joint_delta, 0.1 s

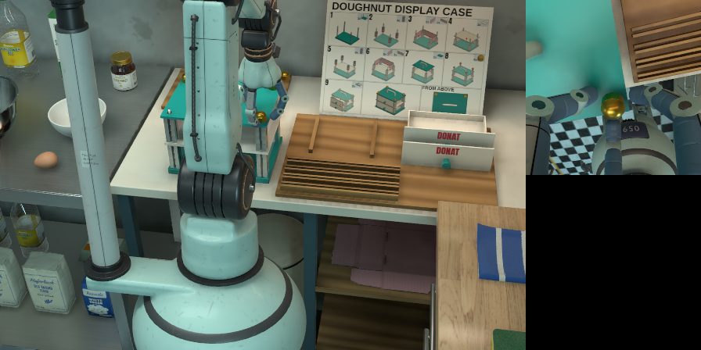R joints 3 -2 126 0 49 130, 331 -16 184, 0 0 -100, -69 -73 0, 38, tips 0 -27 146, 24 14 147, -24 14 147. Torso joints 280. Base. Camera -1022 -283 1088, 77 15 -61, 17 -99 -3

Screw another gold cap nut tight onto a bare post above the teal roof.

R500499501499499249501t500500500i500500500m500500500 B500500500
